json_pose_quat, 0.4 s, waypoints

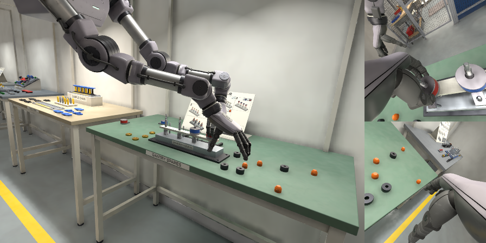R 622 8 983, 0 0 -100, 100 0 0, 96, tips 15 -12 123, 26 105 124, 5 106 125, -16 106 122, -40 102 103. L 528 254 973, 0 0 -100, 1 100 0, 41, tips 15 -19 124, 23 -75 125, 5 -75 125, -12 -43 55, -28 -40 51. Base. Camera 666 -679 1235, -28 93 -23, 95 30 5
{"right": {"position": [0.622, 0.008, 0.983], "rotation": [0.000, 0.707, 0.707, 0.000], "gripper": 0.096, "thumb": [0.015, -0.012, 0.123], "index": [0.026, 0.105, 0.124], "middle": [0.005, 0.106, 0.125], "ring": [-0.016, 0.106, 0.122], "little": [-0.040, 0.102, 0.103]}, "left": {"position": [0.528, 0.254, 0.973], "rotation": [0.002, -0.003, -1.000, 0.000], "gripper": 0.041, "thumb": [0.015, -0.019, 0.124], "index": [0.023, -0.075, 0.125], "middle": [0.005, -0.075, 0.125], "ring": [-0.012, -0.043, 0.055], "little": [-0.028, -0.040, 0.051]}, "base": [0.000, 0.000, 0.000]}

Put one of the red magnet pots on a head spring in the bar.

{"right": {"position": [0.623, 0.008, 0.984]}, "left": {"position": [0.529, 0.254, 0.972], "rotation": [0.001, -0.003, -1.000, -0.001], "gripper": 0.050, "thumb": [0.015, -0.013, 0.124], "index": [0.024, -0.081, 0.125], "middle": [0.005, -0.081, 0.126], "ring": [-0.012, -0.042, 0.057], "little": [-0.028, -0.040, 0.052]}}
